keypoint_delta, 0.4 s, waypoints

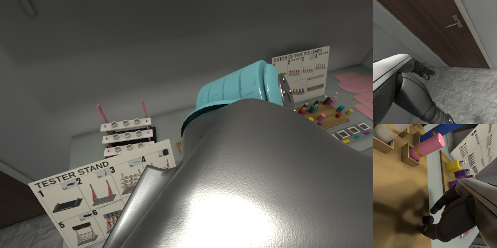R 423 724 442, 35 93 -16, 41 0 91, 14, tips 15 26 125, 15 67 125, 6 43 74. L -475 198 -163, 0 100 0, 95 0 -32, 96, tips 15 12 123, 21 -106 124, 4 -106 125. Base. Head -71 50. Camera 749, 0 76 65, 100 0 0

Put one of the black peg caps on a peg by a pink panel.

R500501498504500509496500490t500507500i501492500m500500500 L500500500 B500500500
